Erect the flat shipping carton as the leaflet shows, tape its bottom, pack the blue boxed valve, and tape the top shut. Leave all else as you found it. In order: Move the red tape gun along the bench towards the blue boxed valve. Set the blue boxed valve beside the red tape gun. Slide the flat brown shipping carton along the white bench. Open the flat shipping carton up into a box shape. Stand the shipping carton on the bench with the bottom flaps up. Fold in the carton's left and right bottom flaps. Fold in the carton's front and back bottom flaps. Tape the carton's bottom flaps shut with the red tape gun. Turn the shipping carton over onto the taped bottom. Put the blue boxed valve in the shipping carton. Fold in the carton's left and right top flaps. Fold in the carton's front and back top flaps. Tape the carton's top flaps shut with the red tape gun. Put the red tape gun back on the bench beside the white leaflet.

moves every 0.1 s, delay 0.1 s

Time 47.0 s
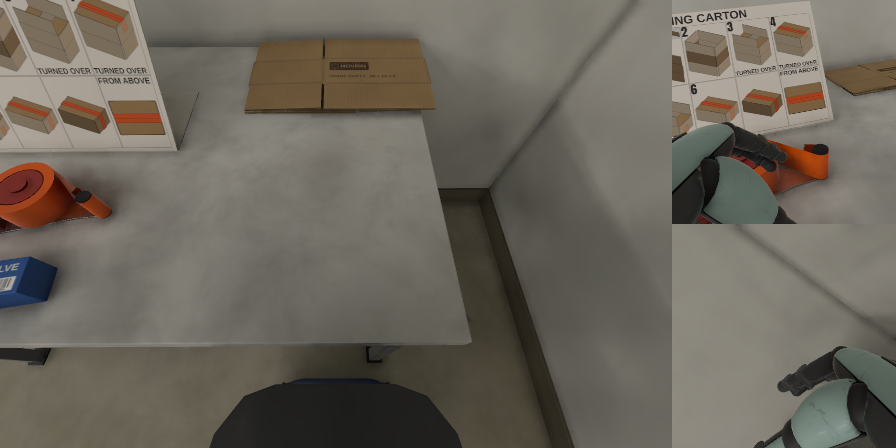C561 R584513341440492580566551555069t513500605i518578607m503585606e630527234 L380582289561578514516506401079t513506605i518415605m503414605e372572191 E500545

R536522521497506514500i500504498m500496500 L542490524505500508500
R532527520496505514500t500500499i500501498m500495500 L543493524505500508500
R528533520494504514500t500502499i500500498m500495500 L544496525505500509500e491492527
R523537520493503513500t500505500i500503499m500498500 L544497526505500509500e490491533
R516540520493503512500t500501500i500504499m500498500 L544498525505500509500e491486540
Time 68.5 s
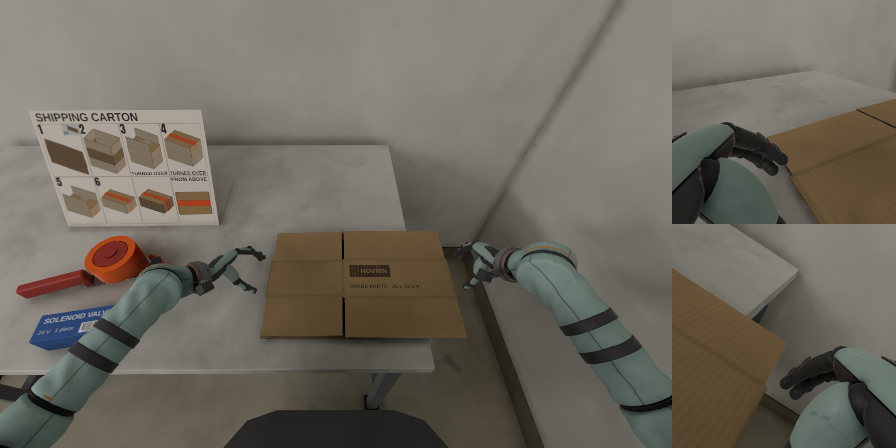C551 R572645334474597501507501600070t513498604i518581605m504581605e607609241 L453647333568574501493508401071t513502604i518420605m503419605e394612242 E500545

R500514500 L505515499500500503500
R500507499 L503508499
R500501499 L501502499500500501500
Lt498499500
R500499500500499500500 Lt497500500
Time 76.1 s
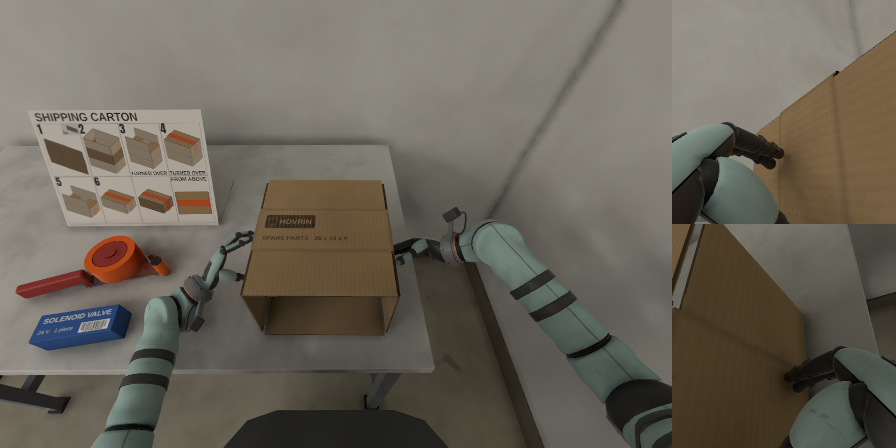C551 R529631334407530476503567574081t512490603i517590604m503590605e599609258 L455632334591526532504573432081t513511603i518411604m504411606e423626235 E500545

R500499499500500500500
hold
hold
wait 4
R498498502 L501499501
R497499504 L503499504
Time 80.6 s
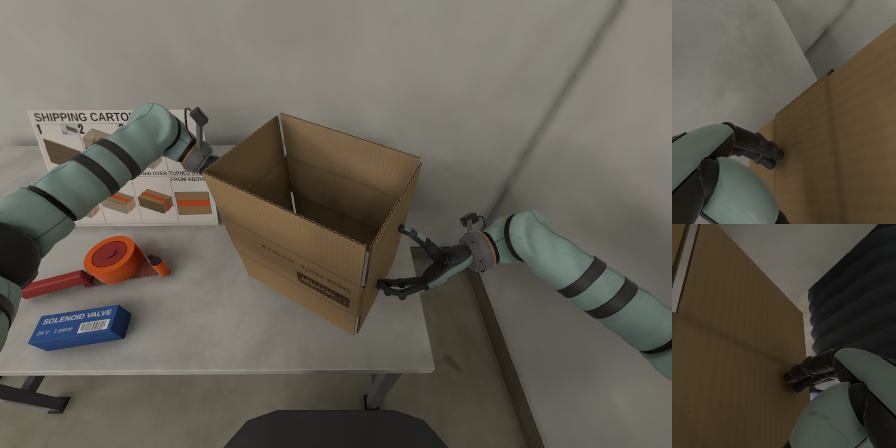C551 R522599313405477521469573440081t513491603i518589604m503590605e615592258 L460599348567532433467432434081t512512603i517412604m504411606e398569292 E500545

Rt504504501i501489503 Li502514503
Ri501488503
Ri501487503 Lt506492502
hold
Ri501488502 Lt506491503
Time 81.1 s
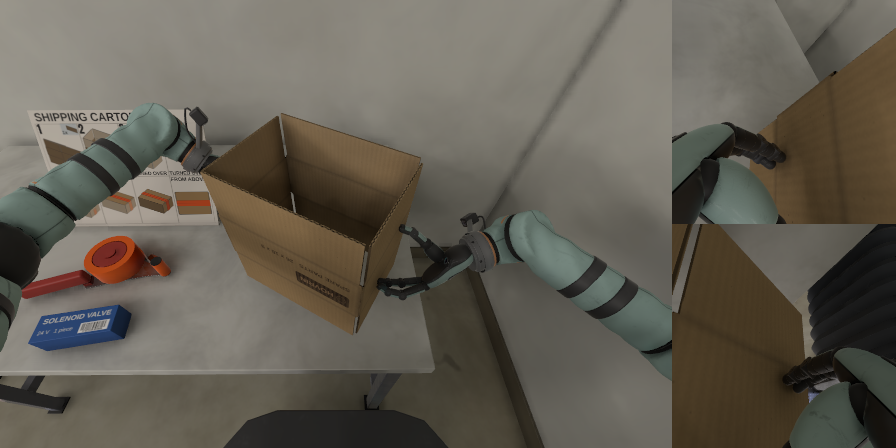C551 R522599313405477521469573440081t512490602i518586605m503590605e616592258 L460599348567532433467432434081t512512602i517415605m504411606e398569292 E500545

Rt505505501
Lt506490503
Ri501489502
Ri501490502 Lt506490503i503510502
hold
Lt506489503
hold
Li502511502
hold
hold
Lt506489503
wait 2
Rt505504501
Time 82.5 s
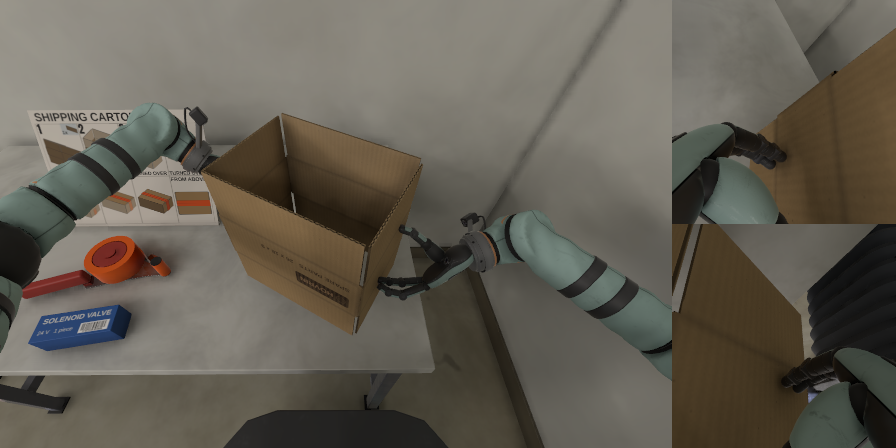C551 R522599312405477521469574440081t513491602i517584605m503590605e616592258 L460599348567532433466432435081t513510603i518416605m504411606e398569292 E500545

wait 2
Rt506504501
Lt506490503
Ri502490502
B500502500
B500504500
B500505500
Lt506491503 B500506501
B500508501
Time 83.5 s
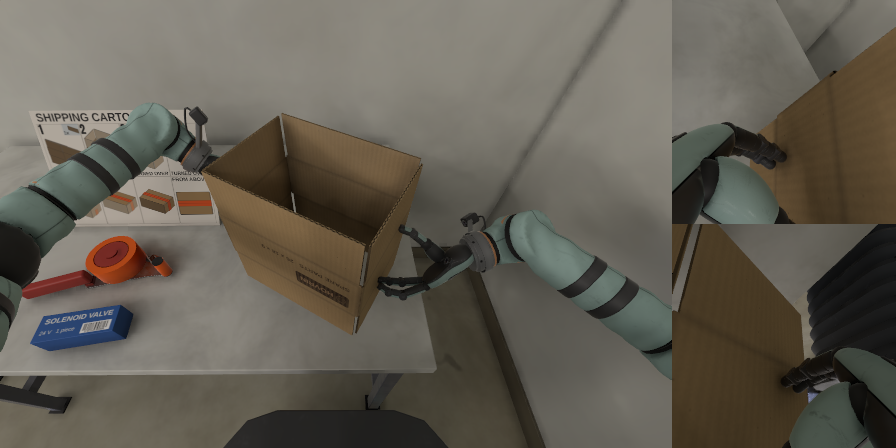C551 R522599312405477521469573440081t513491603i518584606m503590605e615592258 L460599348567532433467432434081t513510603i518416605m504411606e398569292 E500545

B500509500
Rt505504500 B500509500
Lt505492503i501510502 B500509501
B501510501
Rt504503501i501490502 B501510500
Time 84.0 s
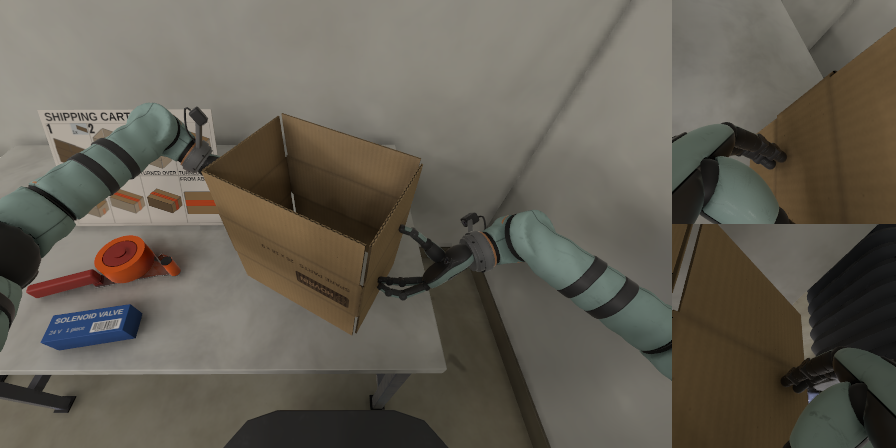C551 R522599313405477521469574440081t514491602i518584606m503590605e616592258 L460599348567532433467432434081t513510603i518416605m504411606e398569292 E500545

B500510500
B500510501
Li502510502 B500509501
Ri501492501 B500508500
Rt504504500 B500507500
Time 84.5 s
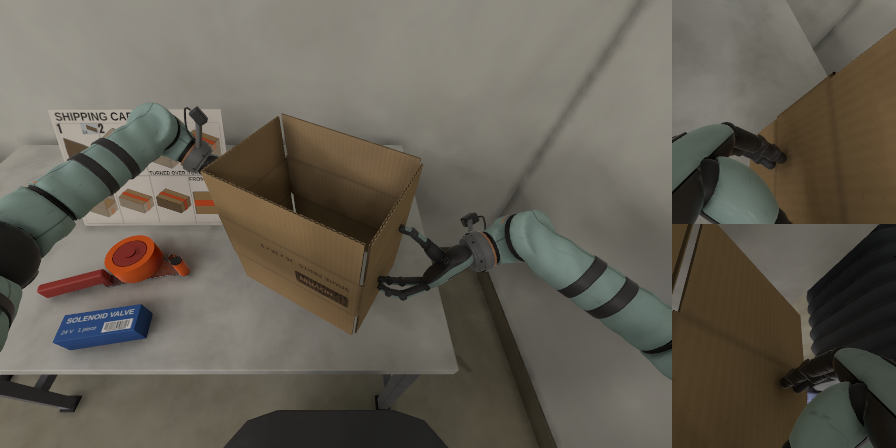C551 R523599312405477521469574439081t513490603i518582606m503590605e616592258 L460599348567532433466432434081t512510603i517416606m504411606e398569292 E500545

L507499496 B500506500
Ri500492501 B500505500
Rt504503501 B500503501
Rt504503501 Lt507492503 B500502501
Ri501490502
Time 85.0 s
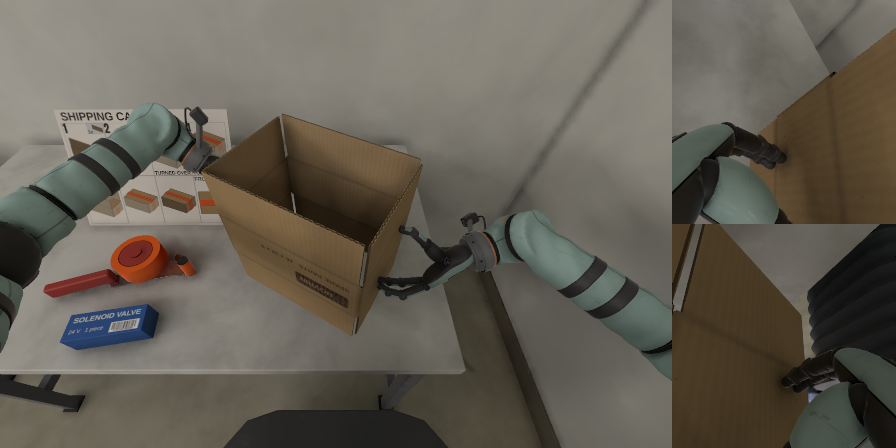C551 R522599313405477521469574440081t513491602i517584605m503590605e616592258 L460599348567532433466432434081t512510603i517416606m504411606e398569292 E500545

Ri502490502 B500501500
B500502500
Ri502491502 Lt506492502i503510502 B500504500
B500506500
B500507500
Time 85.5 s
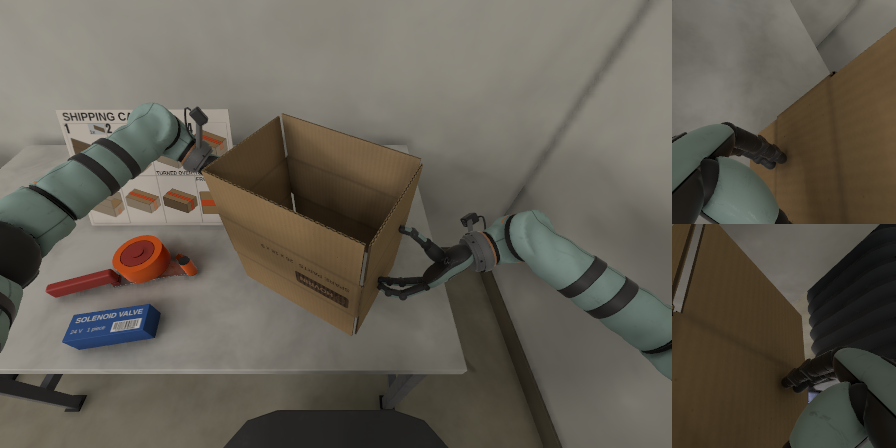C551 R522599312405477521469573440081t513491602i517583606m503590605e615592258 L460599348567532433467432434081t513511603i517416606m504411606e398569292 E500545

B500508500
Ri502491501 Li502509501 B500508501
B500509501
Ri503491501 B501510500
Ri503491502 B501510500
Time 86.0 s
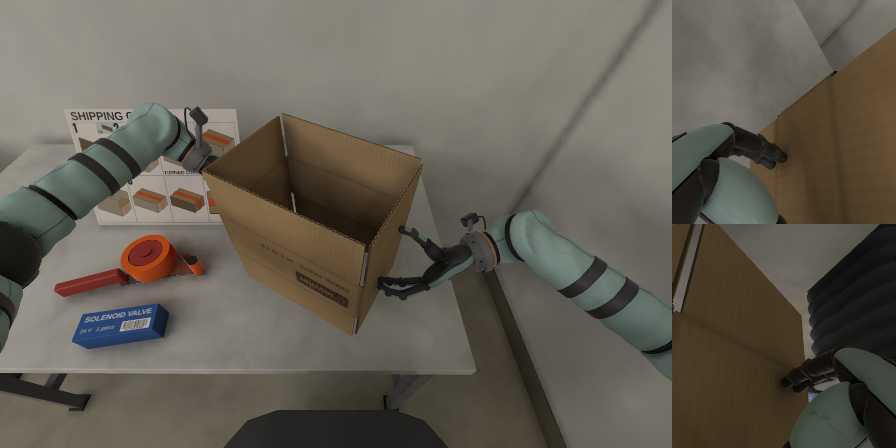C551 R522599312405477521469573440081t513491603i517583605m503590605e616592258 L460599348567532433467432434081t513511603i518416605m504411606e398569292 E500545

Ri502489502 Li502511503 B500510501
B500510501
Ri502490502 Lt506491503i502510502 B500509500
B500508500
Li502508501 B500508501
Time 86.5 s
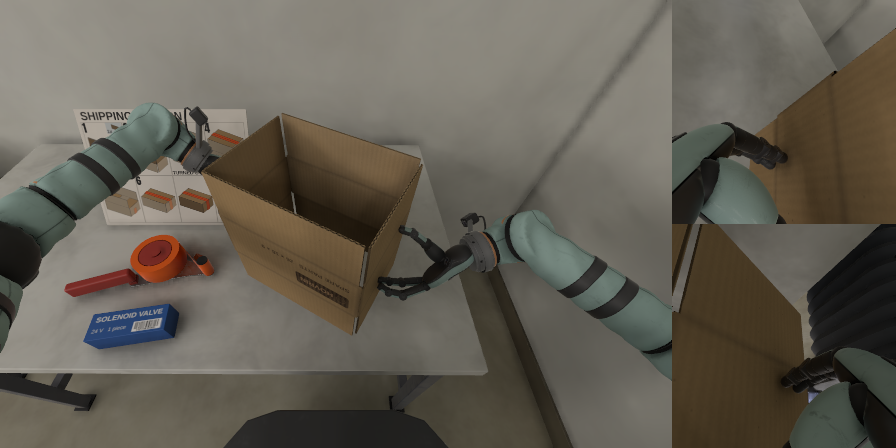C551 R523599312405477521469573439081t513491603i518583606m503590605e616592258 L460599348567532433466432434081t513511603i518417606m504411606e398569292 E500545

Li502507501 B500507501
B500505500
Lt506492502 B500503500
B500502500
Li501509501
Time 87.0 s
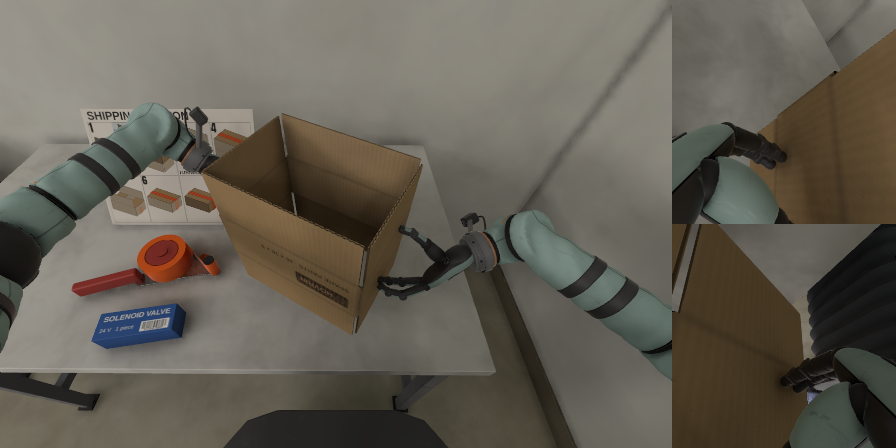C551 R523599312405477521469573439081t513491603i518583606m503590605e616592258 L460599348567532433466432434081t512510603i518416605m504411606e399569292 E500545

Ri501490501 Li501509502 B500501500
Lt507493503i501510502 B500502500
Li501511502 B500504500
Ri501490502 Li502510502 B500505500
Ri501489502 Li502510502 B500506501
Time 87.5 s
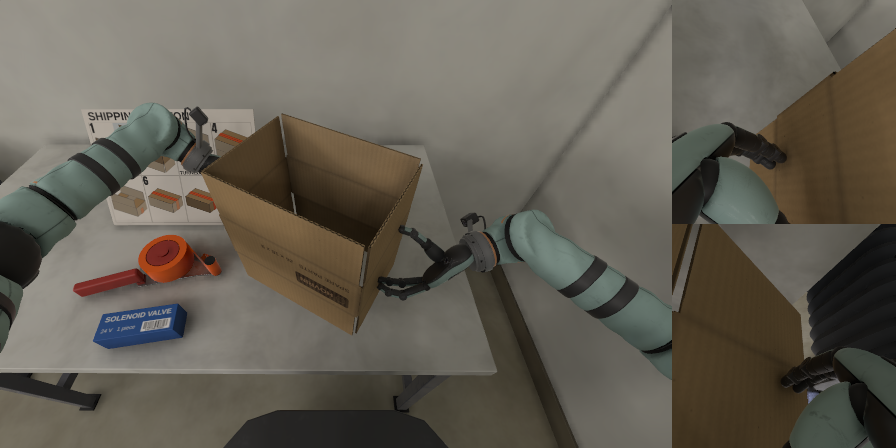C551 R522599312405477521469573439081t513491603i518583605m503590605e615592258 L460599348567532433467432434081t512510603i517416606m504411606e398569292 E500545

B500508501
Ri501491502 B500509500
B500509500
B501509501
B501510501
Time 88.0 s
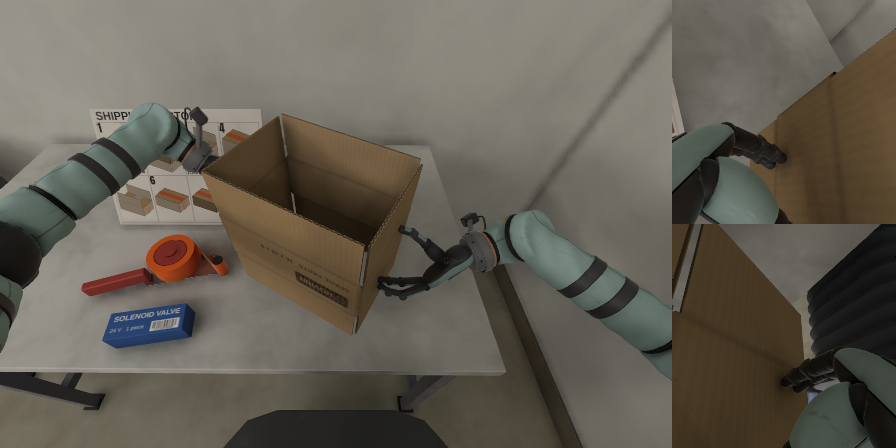C551 R522599312405477521469573439081t513491603i517583606m503590605e616592258 L460599348567532433467432434081t512510603i517417606m504411606e398569292 E500545

B500510500
Lt508493502 B500510500
B500510501
Ri501492501 B500509501
B500508500
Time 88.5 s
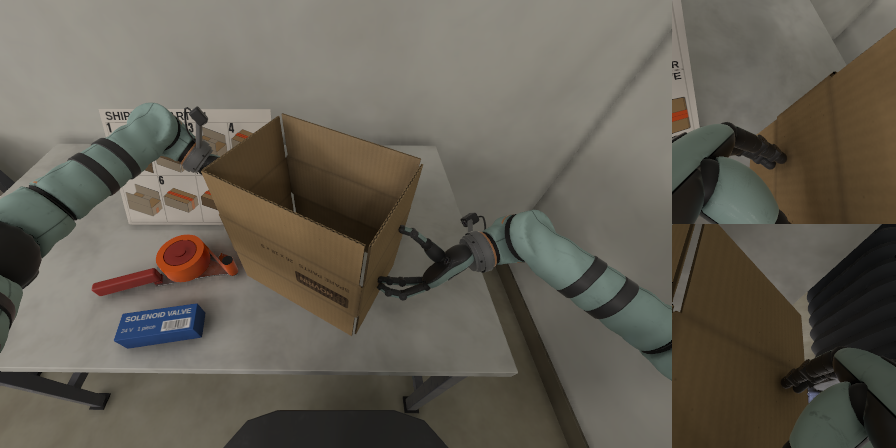C551 R522599312405477521469573440081t513491603i517583606m503590605e616592258 L460599348567532433466432434081t513511603i517417606m504411606e398569292 E500545

Ri502492501 B500507500
B500506501
B500504501
Ri502491502 Lt506492503 B500503500
Ri502490502
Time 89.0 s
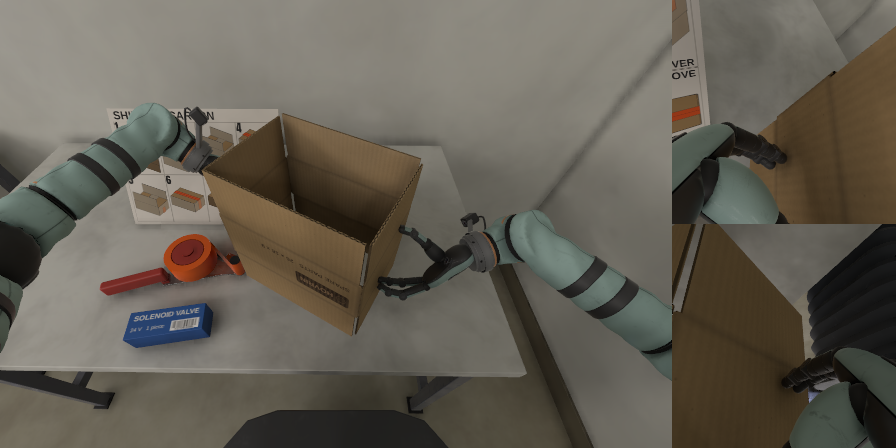C551 R523599312405477521469573439081t513491603i517583605m503590605e616592258 L460599348567532433466433434081t514511603i517417606m504411606e398569292 E500545

Ri503490502
Ri503491502 B500501500
B500503500
Lt506492503 B500505500
B500506500
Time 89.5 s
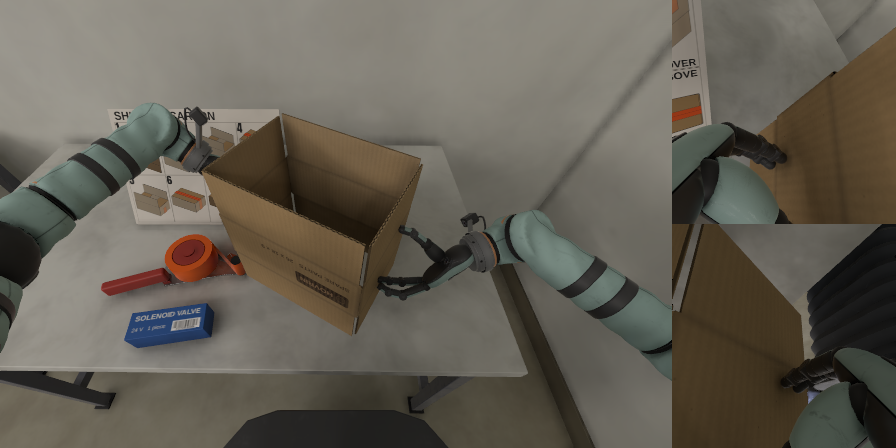C551 R522599312405477521469573439081t513491603i518583606m503590605e615592258 L460599348567532433467432434081t513510603i517417606m504411606e398569292 E500545

B500507501
Ri502492501 Lt506493502 B500508501
B500509500
Li503510502 B501509500
B501509501
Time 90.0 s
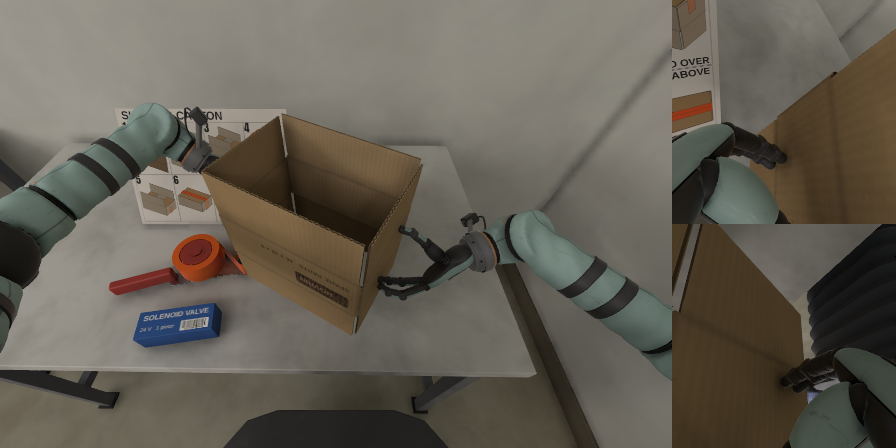C551 R522599312405477521469573439081t513491603i518583606m503590605e615592258 L460599348567532433467432434081t513511603i517417606m504411606e398569292 E500545

B500510501
Ri501491502 B500510500
Li502509501 B500510500
B500509501
B500508501
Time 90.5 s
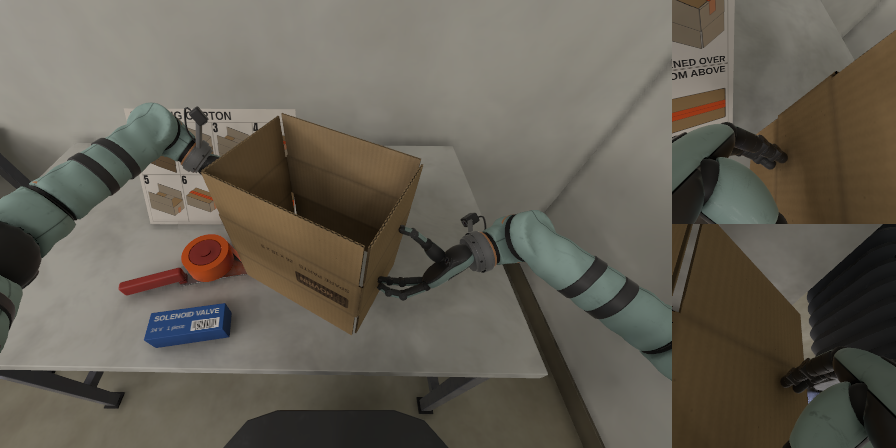C551 R522599312405477521469573440081t513491603i518583606m503590605e616592258 L460599348567532433467432434081t513511603i518417606m504411606e398569292 E500545

B500507500
Li501510502 B500506500
B500505501
Ri501492501 B500504500
hold
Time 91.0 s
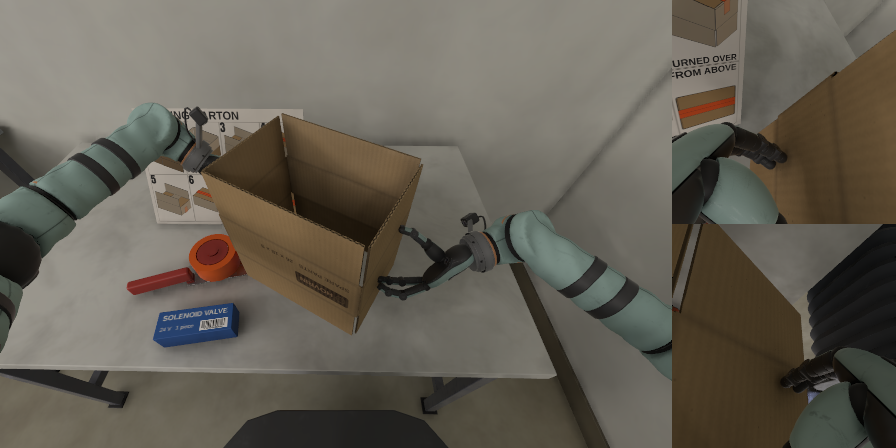C551 R522599312405477521469573440081t513491603i518583606m503590605e616592258 L460599348567532433467432434081t513511603i518417606m504411606e398569292 E500545

hold
B500501501
B500503501
Ri501491502 Lt507492503 B500504500
B500505500
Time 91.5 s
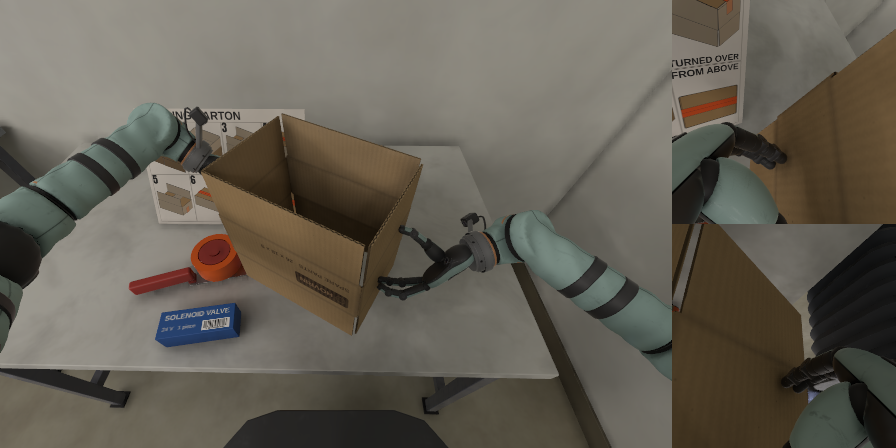C551 R522599313405477521469573440081t513491603i517583606m503590605e615592258 L460599348567532433467432434081t513511603i517417606m504411606e397569292 E500545

B500507500
B500508500
B500509501
Ri502491501 B500510501
B501510500
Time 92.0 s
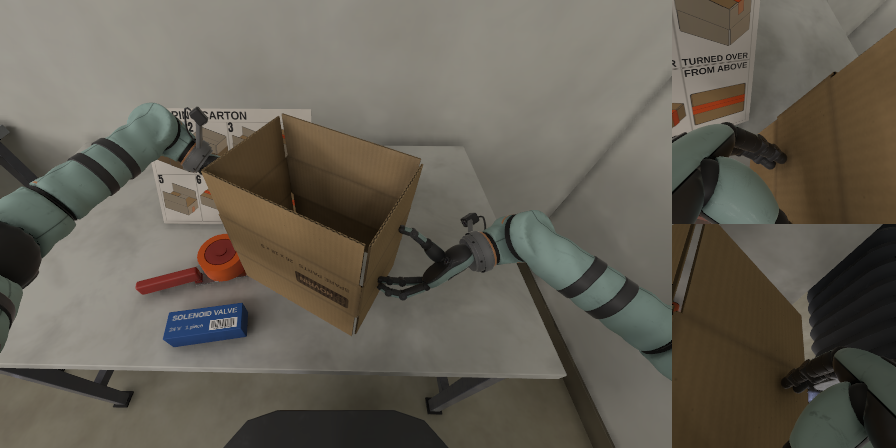C551 R522599312405477521469573440081t513491603i517583606m503590605e616592258 L460599348567532433467432434081t513511603i517417606m504411606e398569292 E500545

Ri502492501 Li502509502 B501510500
Ri502491502 B500510501
Ri502490502 B500509501
B500509501
B500508500
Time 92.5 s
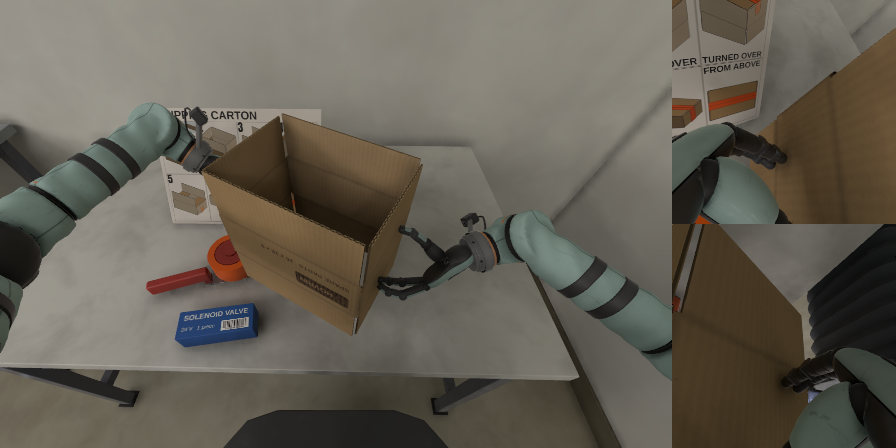C551 R523599312405477521469573439081t513491603i517583606m503590605e616592258 L460599348567532433466432434081t513510603i517417606m504411606e398569292 E500545

Lt506492502 B500507500
B500506500
Li503508501 B500505500
B500504501
hold
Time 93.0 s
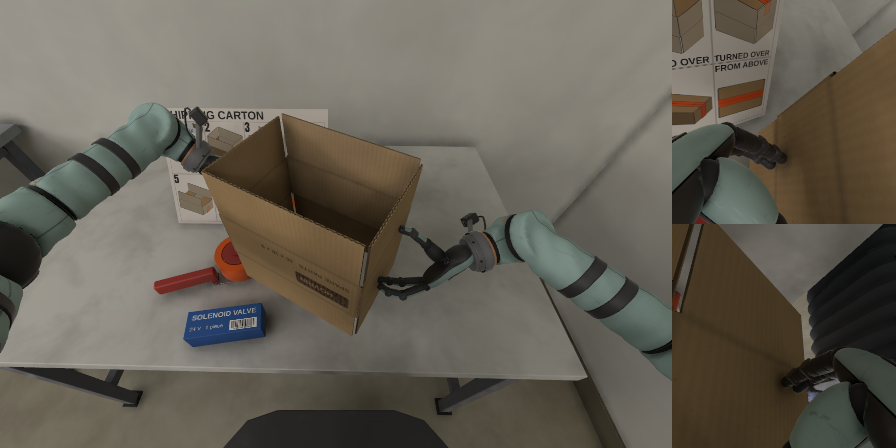C551 R523599312405477521469573439081t513491603i517583606m503590605e616592258 L460599348567532433466432434081t513511603i517417606m504411606e398569292 E500545

hold
Li502509502 B500501500
Li502510502 B500503500
B500505500
B500506500
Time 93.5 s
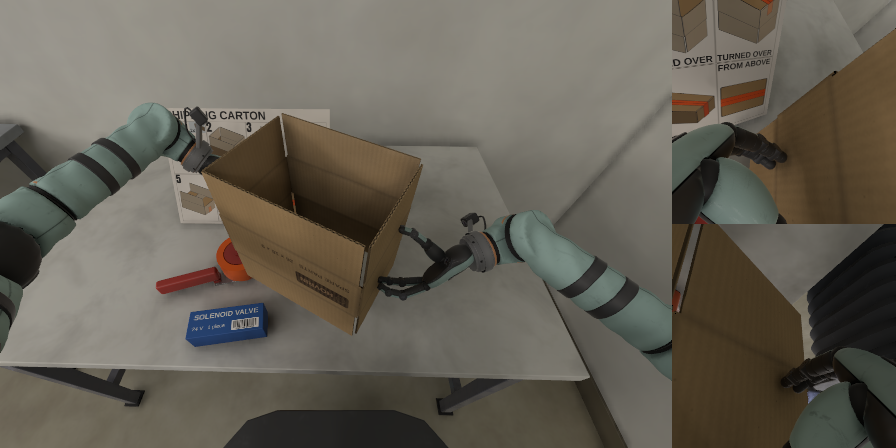C551 R522599312405477521469573440081t513491603i518583606m503590605e615592258 L460599348567532433467432434081t513510603i518416606m504411606e398569292 E500545

B500507500
B500508500
Li501510502 B500508501
B501509501
B501510500
